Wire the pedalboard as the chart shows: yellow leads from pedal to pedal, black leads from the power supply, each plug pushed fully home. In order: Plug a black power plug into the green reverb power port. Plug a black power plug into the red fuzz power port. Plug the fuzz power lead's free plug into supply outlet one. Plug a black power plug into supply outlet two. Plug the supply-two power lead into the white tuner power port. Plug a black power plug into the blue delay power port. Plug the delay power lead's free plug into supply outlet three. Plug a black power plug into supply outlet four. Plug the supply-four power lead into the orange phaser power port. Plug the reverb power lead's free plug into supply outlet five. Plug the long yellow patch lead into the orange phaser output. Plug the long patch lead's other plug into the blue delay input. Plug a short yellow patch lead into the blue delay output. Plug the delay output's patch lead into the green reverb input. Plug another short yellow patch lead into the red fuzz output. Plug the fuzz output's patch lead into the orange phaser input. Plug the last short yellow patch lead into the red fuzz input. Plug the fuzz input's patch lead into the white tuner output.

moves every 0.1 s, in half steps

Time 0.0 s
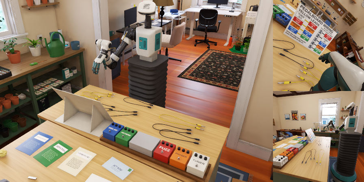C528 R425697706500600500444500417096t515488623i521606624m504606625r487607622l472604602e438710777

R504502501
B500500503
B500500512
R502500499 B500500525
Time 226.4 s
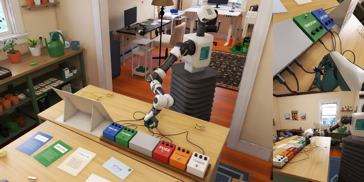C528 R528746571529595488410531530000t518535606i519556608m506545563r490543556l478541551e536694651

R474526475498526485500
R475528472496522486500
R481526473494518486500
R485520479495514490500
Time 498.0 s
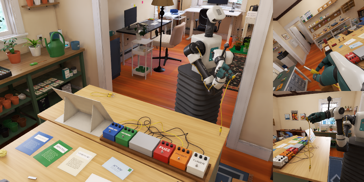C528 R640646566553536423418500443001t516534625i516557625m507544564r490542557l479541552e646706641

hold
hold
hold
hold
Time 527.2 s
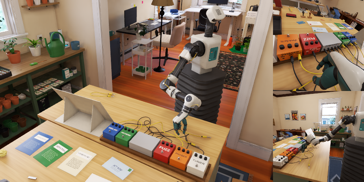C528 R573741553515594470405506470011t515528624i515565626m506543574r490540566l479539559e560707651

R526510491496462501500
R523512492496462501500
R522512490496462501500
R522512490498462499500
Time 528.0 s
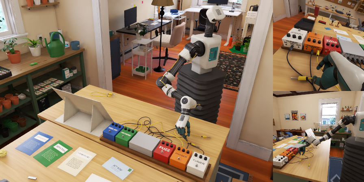C528 R582745550529593477432503427011t515528624i515565626m506543574r490540566l479539559e553703654

R522510490496464501500
R524512490496462501500
R524512490498462501500
R522512490498466499500
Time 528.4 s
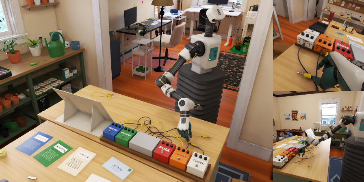C528 R586747548533593483453501412011t515528624i515565626m506543574r490540566l479539559e552702654

R519510491498472499500
R514508494498480499500
R509504497498486501500
hold
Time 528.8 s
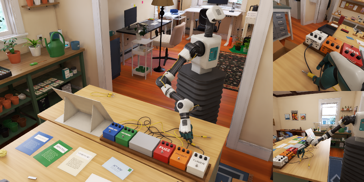C528 R589749547535593488467500406011t515528624i515565626m506543574r490540566l479539559e553702653

hold
hold
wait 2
R504502499
hold
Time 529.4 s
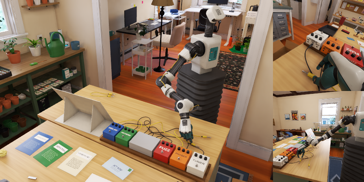C528 R589749547535593487468499405011t515528624i515565626m506543574r490540566l479539559e553702653

R504502499
hold
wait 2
R502502501502500501500
R504504501503502503500
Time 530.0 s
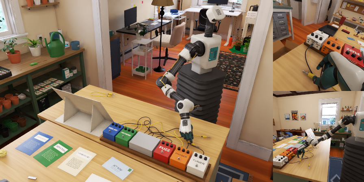C528 R590749546535593488468500405011t515528624i515565626m506543574r490540566l479539559e553702652

R506508502504506507500
R508510500505508512500
R508512500506510514500
R510514501507512517500
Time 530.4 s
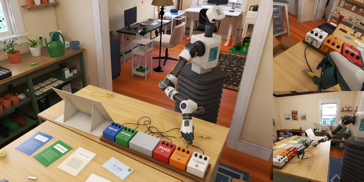C528 R590750546528595489463501407011t515528624i515565626m506543574r490540566l479539559e559707652

R510516503507512517500
R510516503507512517500
R506518500506508514500
R506518500503506509500
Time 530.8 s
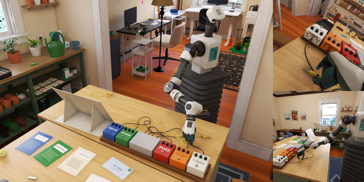C528 R591754547516598493456501410011t515528624i515565626m506543574r490540566l479539559e569713650

R504520499
R504518501
R504514501
R504508501
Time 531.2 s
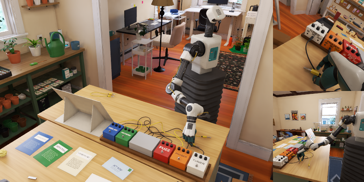C528 R592757547516599493455501411011t515528624i515565626m506543574r490540566l479539559e572714650

hold
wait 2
Rt500505500i501493500
hold
Rt500505500i501493499
